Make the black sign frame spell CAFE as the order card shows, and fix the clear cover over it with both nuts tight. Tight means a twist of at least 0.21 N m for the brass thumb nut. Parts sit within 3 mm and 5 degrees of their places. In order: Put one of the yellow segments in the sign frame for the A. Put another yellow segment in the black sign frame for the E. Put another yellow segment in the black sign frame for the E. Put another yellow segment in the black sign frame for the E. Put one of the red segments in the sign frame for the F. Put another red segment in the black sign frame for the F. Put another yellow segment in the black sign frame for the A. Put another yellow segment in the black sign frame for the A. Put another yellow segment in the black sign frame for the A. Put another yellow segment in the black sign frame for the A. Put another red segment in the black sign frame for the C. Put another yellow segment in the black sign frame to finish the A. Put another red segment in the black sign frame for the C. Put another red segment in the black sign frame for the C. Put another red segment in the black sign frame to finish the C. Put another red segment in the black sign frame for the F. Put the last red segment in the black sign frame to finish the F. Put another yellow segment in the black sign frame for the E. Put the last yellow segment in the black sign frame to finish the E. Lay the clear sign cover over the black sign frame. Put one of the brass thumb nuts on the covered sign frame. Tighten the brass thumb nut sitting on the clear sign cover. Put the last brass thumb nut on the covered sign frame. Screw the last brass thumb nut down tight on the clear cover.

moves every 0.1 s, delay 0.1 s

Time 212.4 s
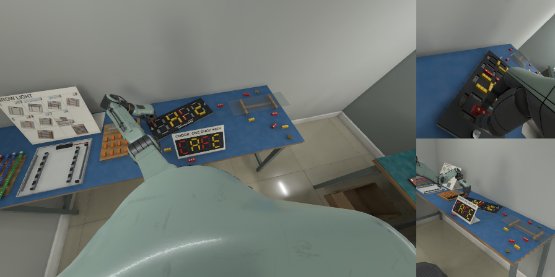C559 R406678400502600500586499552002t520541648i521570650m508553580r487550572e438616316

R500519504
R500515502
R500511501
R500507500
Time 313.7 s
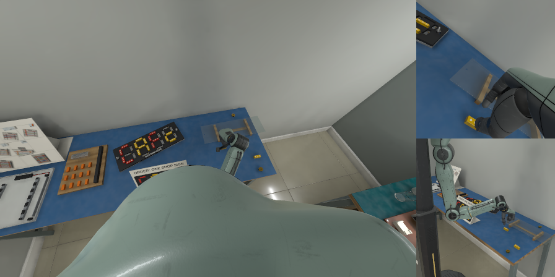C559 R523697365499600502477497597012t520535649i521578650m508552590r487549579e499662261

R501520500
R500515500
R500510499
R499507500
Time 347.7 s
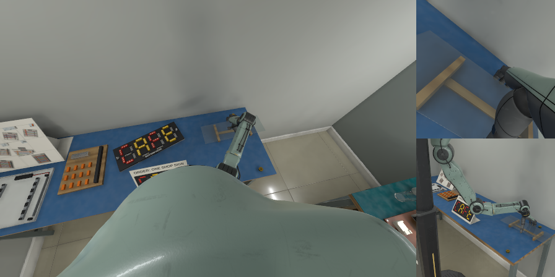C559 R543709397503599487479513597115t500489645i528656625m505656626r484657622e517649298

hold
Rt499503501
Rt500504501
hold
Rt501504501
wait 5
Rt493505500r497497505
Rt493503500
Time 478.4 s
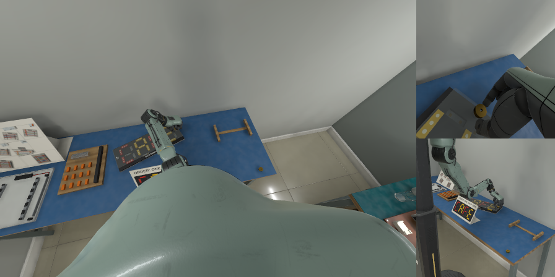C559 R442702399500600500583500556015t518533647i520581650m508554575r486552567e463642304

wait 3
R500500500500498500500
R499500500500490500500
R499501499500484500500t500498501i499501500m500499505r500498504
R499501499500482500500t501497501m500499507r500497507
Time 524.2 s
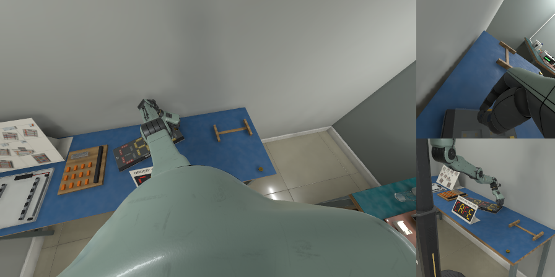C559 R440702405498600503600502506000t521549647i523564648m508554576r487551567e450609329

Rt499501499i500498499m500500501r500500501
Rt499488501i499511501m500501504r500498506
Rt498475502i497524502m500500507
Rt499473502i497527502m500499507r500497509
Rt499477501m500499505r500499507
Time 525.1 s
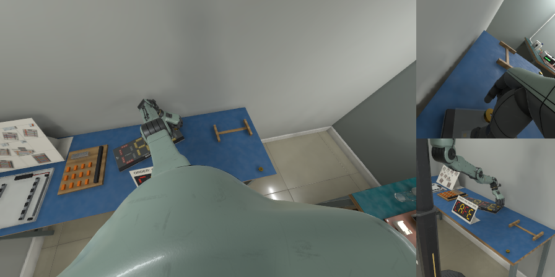C559 R440702405498600502600502506040t519514648i519593650m508552588r487549580e450609329

Rt500505501
Rt500507501
Rt500507500
Rt500505500
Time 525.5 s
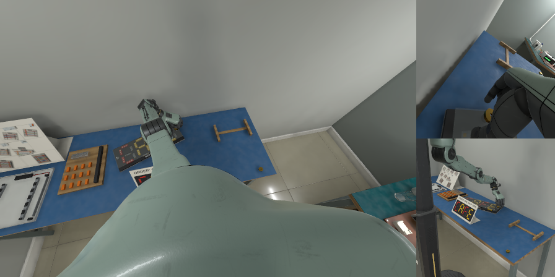C559 R440702405498600503600502506036t519518649i519593650m508552589r487548580e450609329

Rt500504500
hold
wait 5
R501500500t500501500
R501499500
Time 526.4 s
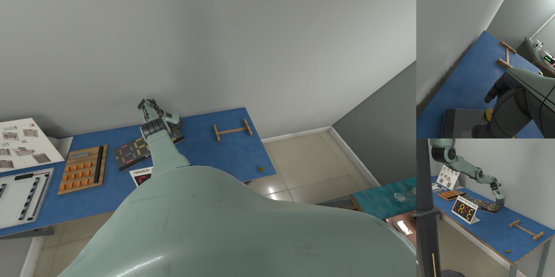C559 R440702405498600503600502506033t519521649i519593650m508552589r487548580e450610329

hold
Rt500499500
hold
hold
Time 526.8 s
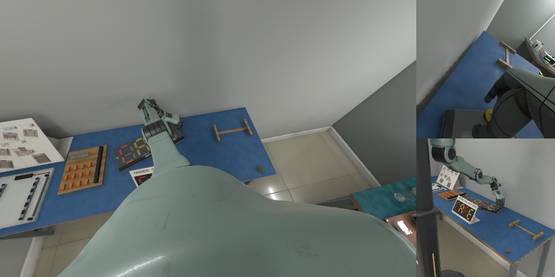C559 R440702405498600503600502506033t519520649i519593650m508552589r487548580e451611328

R499500500500499500500
R500500499500496500500
R500500499500494500500
R501501499500494500500
R500500500500494500500
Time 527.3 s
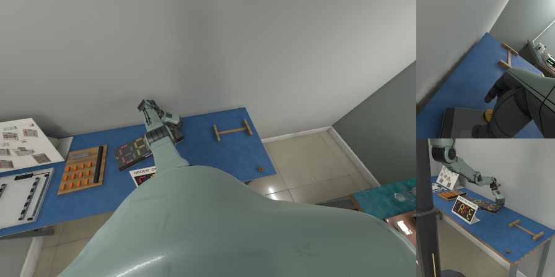C559 R440701405498600502599502513034t519520649i519593650m508552589r487548580e453619324

R501501499500494500500
R500500499500494500500
R500500499500494500500
R500500499501493500500
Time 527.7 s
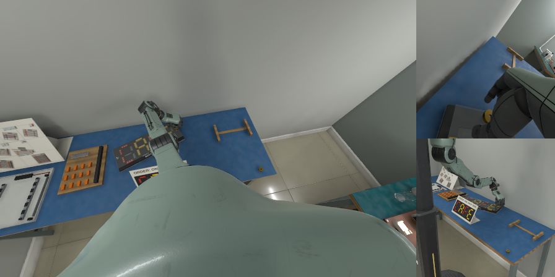C559 R440702405498600502598502522034t519520649i519593650m508552589r487548580e455625320

R500500500501493500500
R500500500500494500500
R500500499500494500500
R501500499500494499500
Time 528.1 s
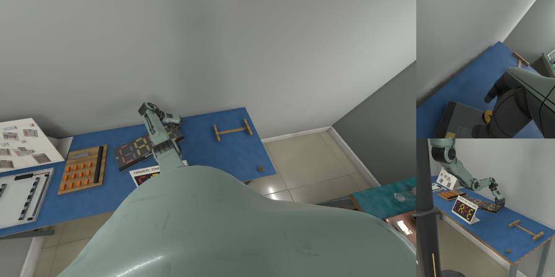C559 R440702405497600502595502532034t519520649i519593650m508552589r487548580e457631316

R501500499500494499500
R500500500500493500500
R500501500500490500500
R500501499500488500500
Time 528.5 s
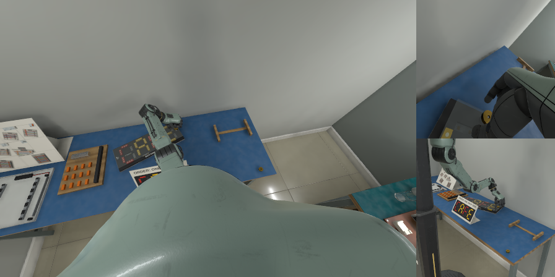C559 R440702404498600502591501542034t519520649i519593650m508552589r487548580e459635312

R500500499500487500500
R501500499500487500500
R501500499500487500500
R500500500501487501500
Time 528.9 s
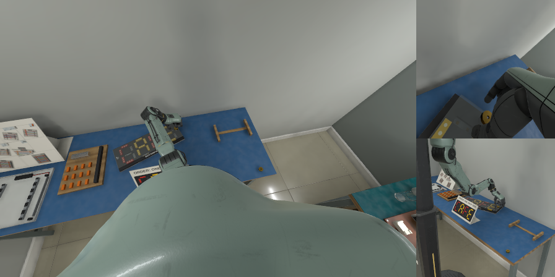C559 R440702404498600501580501560034t519520649i519593650m508552589r487548580e463641307

R500500500501485501500
R501500499500482500500
R501500499500481500500
R500500500500480500500
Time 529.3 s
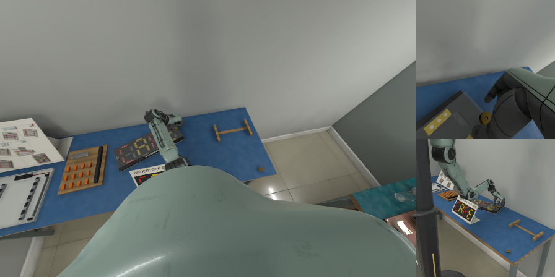C559 R440701404498600500563501578034t519520649i519593650m508552589r487548580e468646301

R500501500500479500500
R501501500501479500500
R500500500501478500500
R501500499500478501500
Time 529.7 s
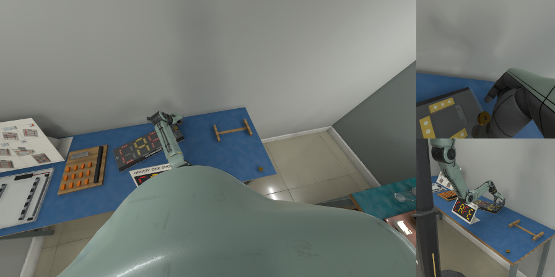C559 R440702404498600500534501594034t520520649i519593650m508552589r487548580e474650296

R501501499500479501500
R500500500500481500500
R500500500500483500500
R500500500500484501500
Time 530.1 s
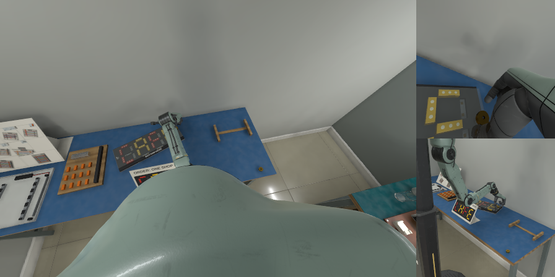C559 R440701404499600499503501600034t520520649i519593650m508552589r487548580e478652294

R500501500500484500500
R501500500500483500500
R500500500500483501500
R500500500500484501500
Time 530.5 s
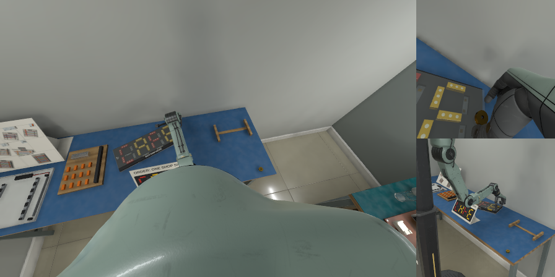C559 R441702403499600499477501597034t520520649i519594650m508552589r487548580e481652295

R498500500500484500500i501499500
R497500499500484500500
R497500499500483501500t500499500i502498500
R498500499500505500500 B500500500
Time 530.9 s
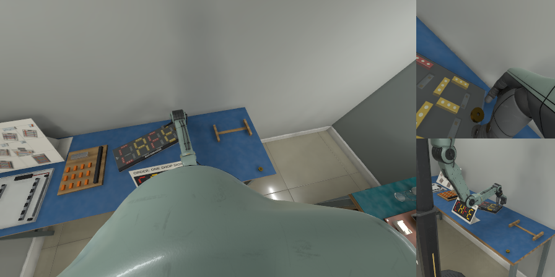C559 R442702404500600499455501589034t520520649i518594650m508552589r487548580e482651297

hold
hold
Ri502497500
Ri502497499
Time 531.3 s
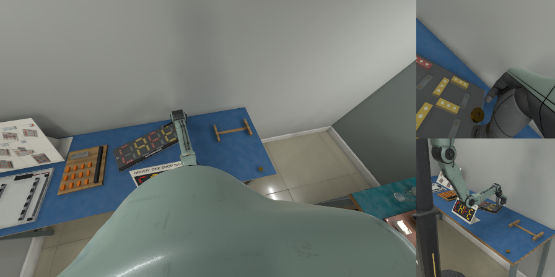C559 R442702404500600499462501593035t520519649i519594650m508552589r487548580e482651296

R498500499500503500500
R498500499500511500500
R498500499500517501500
R499500499500519500500
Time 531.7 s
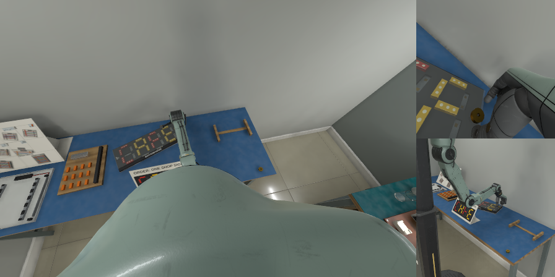C559 R442702404500600499469501595034t520519649i520592649m508552589r487548580e481652296

R500500500500519500500i499501501
R500500500500518500500
R500500500500515500500
hold
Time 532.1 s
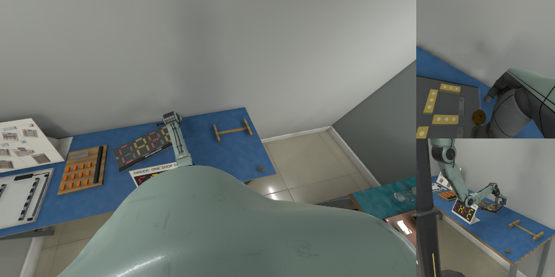C559 R442702404499600499501501600034t520519649i520592650m508552589r487548580e478652294

hold
R500500500500500499500
hold
R499500500500500500500
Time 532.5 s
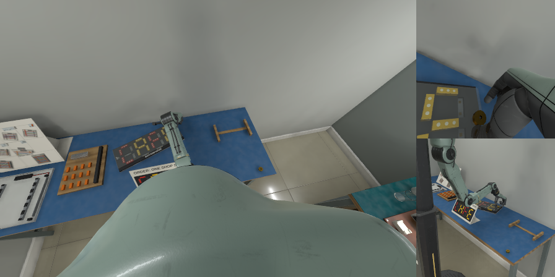C559 R442702404499600499505501600034t520519649i520592650m508552589r487548580e477652295

Rt500504500i500497500
Rt500505500i500495500
Rt500505500i500495500
Rt500499500i500495500
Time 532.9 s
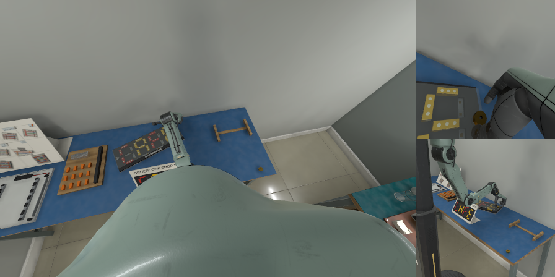C559 R441702404499600499505501600031t520521649i520590650m508552589r487548580e478652295

Rt500499500i500494500
Ri500494500
Ri500494500
Ri501494500
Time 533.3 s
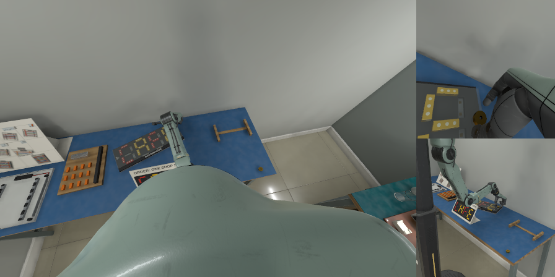C559 R441702404499600499505501600028t520520649i520582650m508552589r487548580e478652295

Ri501494500
Ri501494500
Ri500494500
Ri500494500
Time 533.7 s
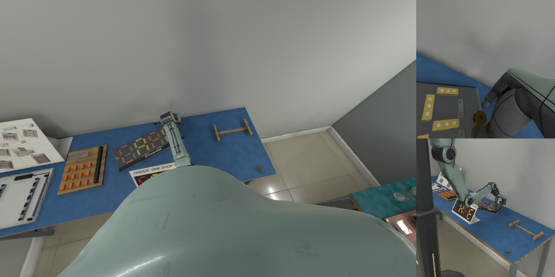C559 R441702404499600499505501600024t520520649i521575650m508552589r487548580e478652295

Ri501494500
Rt500504499i500498499
Rt500509499i501495498m500500499r500500499
R500501500t500511499i501492497m500500496r500500496
Rt500509499i501493498
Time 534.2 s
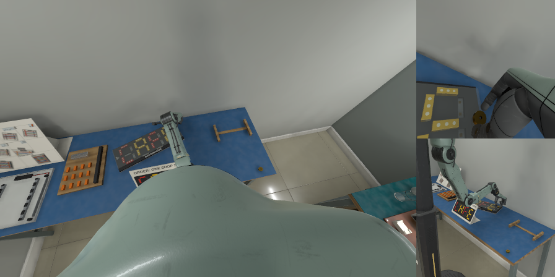C559 R441702404499600499505501600021t520522649i521571650m508552589r487548579e478652295

R500501500t500510499i501492498m500500496r500500496
Rt500510498i501491497m500500496r500500497
R499502500t500512498i502490497m500500496r500500497
Rt500513498i502489496m500500496r500501497
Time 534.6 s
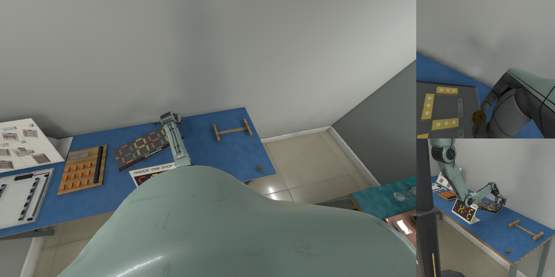C559 R442702404499600499505501600020t520523649i521571650m508552583r487549574e477652295

R499502500m500500496r500501497
Rm500500496r500501497
R500502500m500500497r500501497
Rm500501498
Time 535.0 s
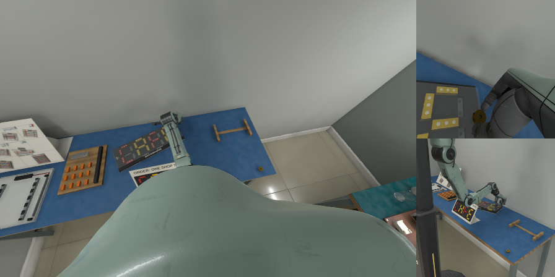C559 R442702404499600499505501600020t520523649i521570650m508553578r487550570e477652295

R499502500500500500500m500501498r500501498
hold
R499502500
R500502500
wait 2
R499502500500500500500
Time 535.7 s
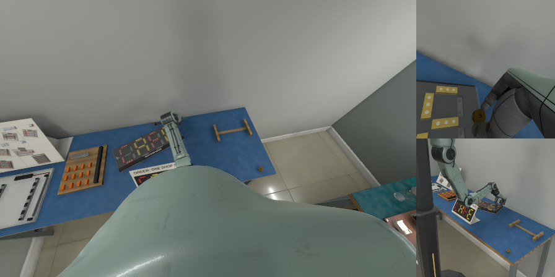C559 R442702404499600499506501600019t521524649i521570650m508554576r487551568e478652295

hold
R500502500
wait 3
R499502500500500500500
hold
R500502500
hold
hold
R499502500499500500500
hold
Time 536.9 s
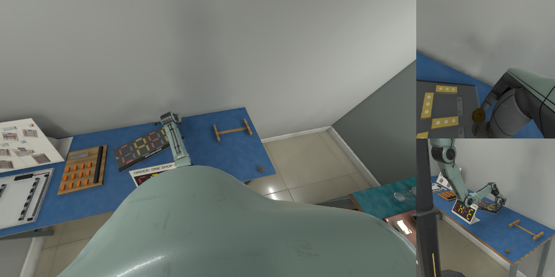C559 R442702403499600499506501600018t521525648i521570650m508554576r487551568e478652294

hold
R500502500
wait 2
R499502500500500500500
R500502500500504500500
R500502499500508500500
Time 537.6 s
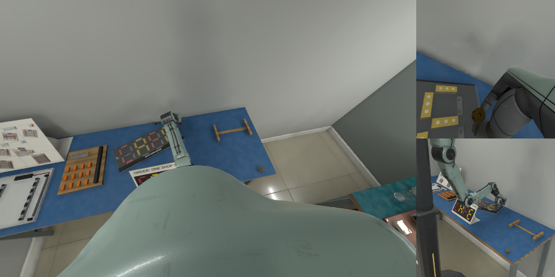C559 R442702403499600498507502600017t521526648i522569650m508554576r487551568e477652295

R499502499500510500500
R499502500500510500500
R500502500500510500500t502511498i502489497r500501500
R500502499501510500500
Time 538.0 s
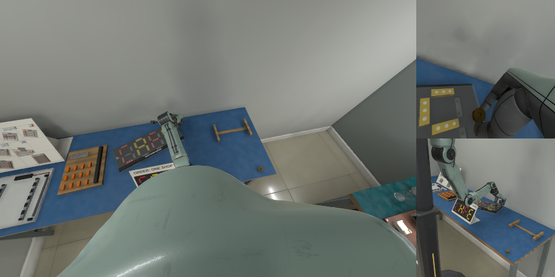C559 R443702403499600498521502598015t518527648i522567649m508554576r487551568e476651295

R499502499501511500500
R499502499500511500500
R499501499500511499500
R499502499500511499500t506511499
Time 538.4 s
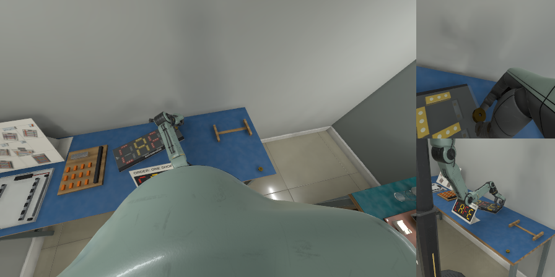C559 R443702403498600499536502593013t516528648i522567649m508554576r487552568e474650296

R499502499500511500500
R499502498500511500500
R498502498500511500500t509510499
R498502498499511500500
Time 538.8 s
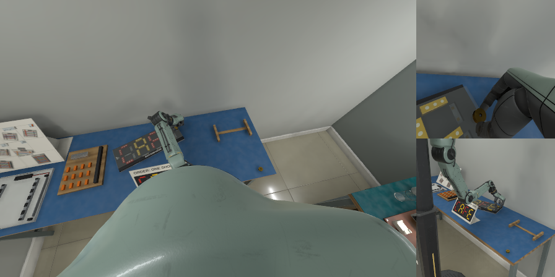C559 R443702402498600499551502586013t515529648i523567650m508554576r487552568e471649298

R500500500500499500500
hold
hold
hold
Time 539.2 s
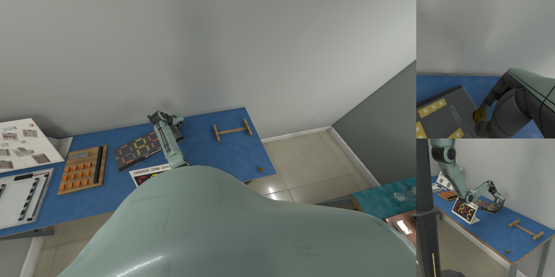C559 R443702402498600499553502585014t517528649i522567650m508554576r487552568e471648298

hold
Rt506509498i501492497
R499501500500500500500t502503500i500497499
Rt500499500i500501500
hold
Rt501499500
Rt501499500i500501500
Rt501497500i500502500
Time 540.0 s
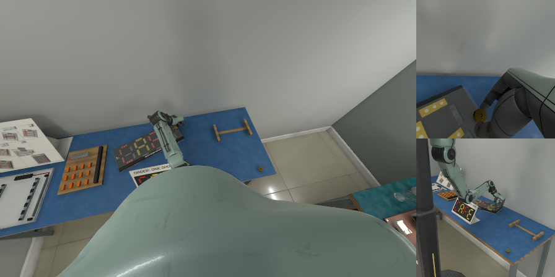C559 R443702402498600499553502585017t517526648i522570650m508554576r487552568e471648298

Rt502493500i499509500m500500502r500499503
R500500500t502490500i497516500m500497505r500497507
Rt502487500i497517500m500499508r500497508
Rt501489500i498514500m500500507r500498507
Rt501497500m500501507r500500505
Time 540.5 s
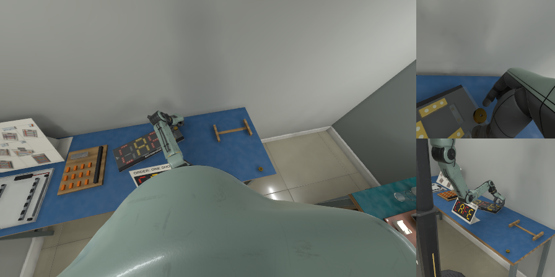C559 R443702402498600499553502585036t519514648i520587650m508552582r487549575e471648298

Rt500502500m500500506r500500503
Rt500505500
Rt500504500r500500501
Rt500503500
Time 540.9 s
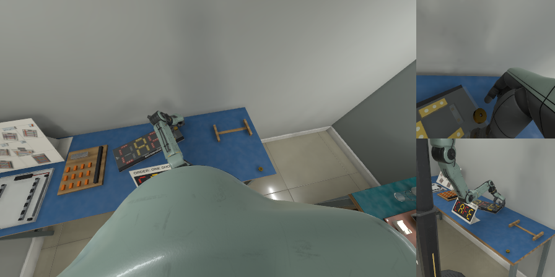C559 R443702402498600499553502585038t519515648i519592650m508552589r487548579e471648298

Rt500503500
Rt500503500
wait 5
R498499499500498499500
R496498497501495499500
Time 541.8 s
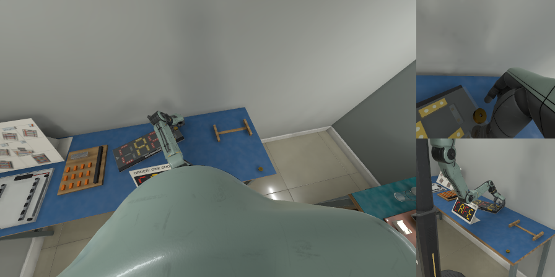C559 R443702402498600499553502585034t519519648i519592650m508552589r487549580e471648298

R495498496501491499500
R495498496501486499500
R497498498501483499500
R499500499500482500500
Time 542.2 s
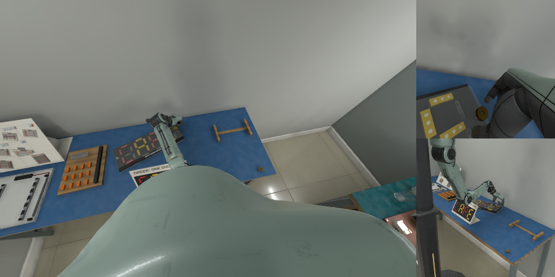C559 R441701401501600501534499594034t519519648i519592650m508552589r487549580e473651294

R500500500500483500500
R501501500500483500500
R500500500500483501500
R500499500500483501500
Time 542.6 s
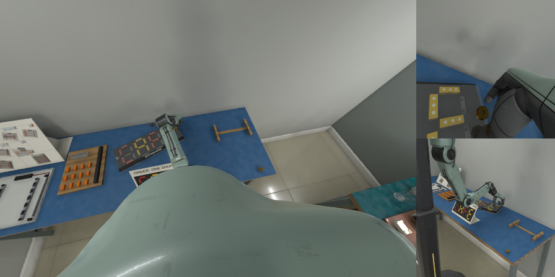C559 R441701401500600501508499600034t519519648i519592650m508552589r487549580e477653292

R501500500500483500500
R501501500500483500500
R500501500500483501500
R500500501500483501500
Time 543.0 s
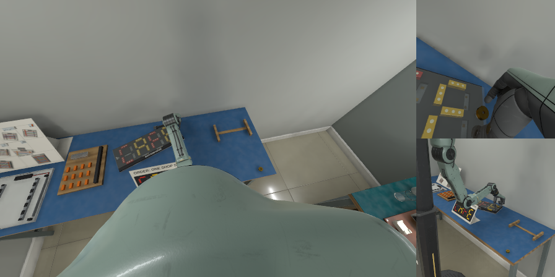C559 R441701401500600501481499598034t519519648i519592650m508552589r487549580e480654291

R500499500500483500500
R501499500500483500500
R500500500500482501500
R500500500500483501500
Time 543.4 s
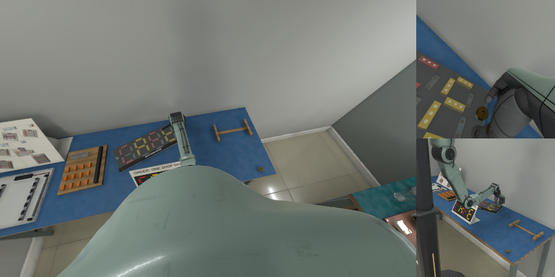C559 R441701401500600501458499591034t519519648i519592650m508552589r487549580e482653293

R501500500500483500500
R501501500499483500500
R500500500499483500500
R500500500500483500500
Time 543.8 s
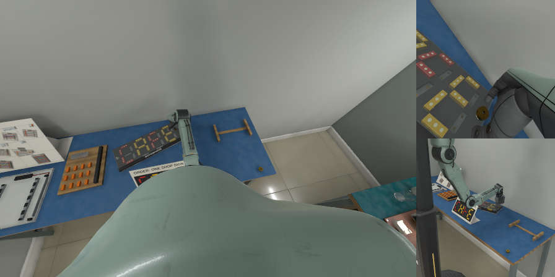C559 R441701400500600500433500574034t519519648i519592650m508552589r487549580e484651298

R500500501500483501500
R501500501500483500500
R501501500500485500500
R500501500499489500500
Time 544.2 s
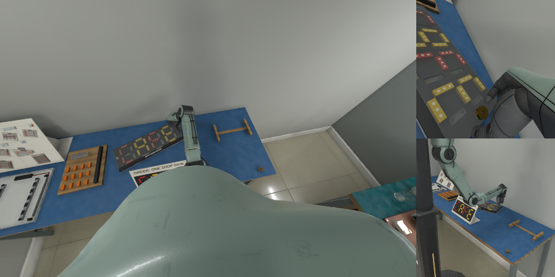C559 R441701401500600501416499554034t519519648i519592650m508552589r487549580e485648304

R500501500499492500500
R500500500500495500500
hold
R500500500
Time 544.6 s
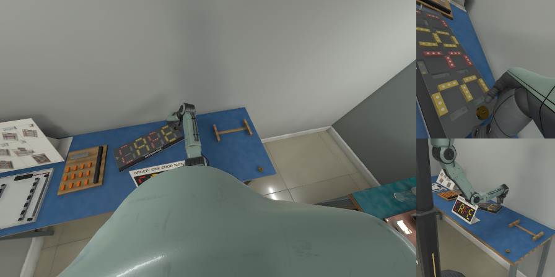C559 R441702401500600501412500547034t519519648i519592650m508552589r487549580e485646306

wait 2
Rt500503500i500496500
Rt500504500i500495500
Rt500504500i500494500
R500500500500499500500t500504500i500494500
Rt500503500i501494500
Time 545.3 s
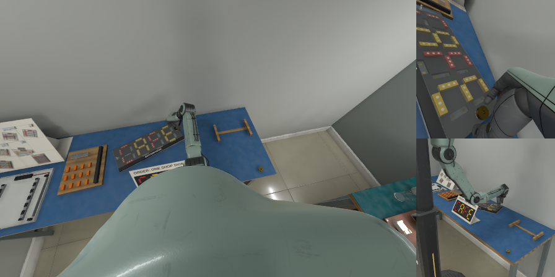C559 R441701401500600501412500547029t520523648i519588650m508552589r487549580e485646306

Rt500503500i501494500
Rt500504500i501494500
Rt500504500i501494500
Rt500504500i501494500
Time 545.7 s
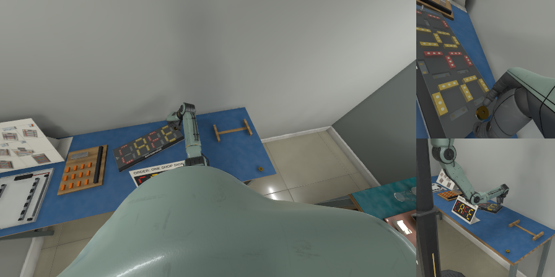C559 R441701401500600501412499547020t520527648i520580650m508552589r487549580e485646307

Rt500504500i501494500
Rt500504500i500499500
Rt500504500
Rt500504500
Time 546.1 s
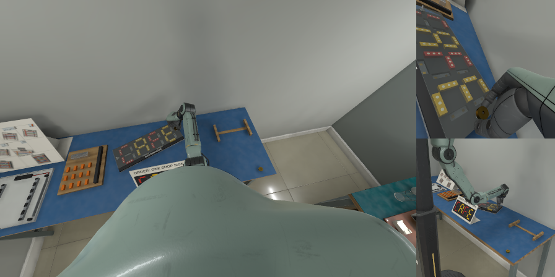C559 R441701401500600501412499547014t520532649i521577651m508552589r487549580e485646307

Rt500504500
Rt500504500
Rt500504499i501493498
Rt501513496i502484495m500500497r500500497
Rt502521493i504476492m500499496r500500496
Rt502524492i504474491
